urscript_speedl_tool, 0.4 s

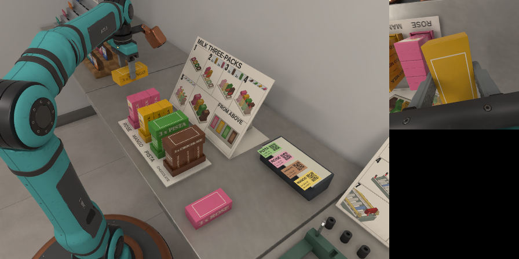R -250 509 941, 0 100 0, -67 0 74, 55. Base. Camera 694, 0 64 77, 100 0 0

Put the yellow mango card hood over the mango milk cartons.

speedl(in_tool([0.019, -0.213, -0.004, 0.00, -0.01, 0.17]), a=5)
rq_move(133)
set_base([0.000, 0.000, 0.000])
